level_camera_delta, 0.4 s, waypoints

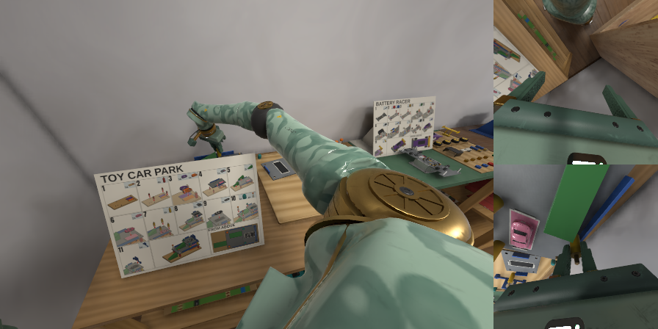R -132 422 642, 17 94 30, -87 0 50, 19. L -320 280 -24, 1 100 0, -58 1 -81, 110. Base. Head -54 39. Camera 543, 0 62 78, 100 0 0

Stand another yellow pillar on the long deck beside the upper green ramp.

R500506500500500500481 B500500500
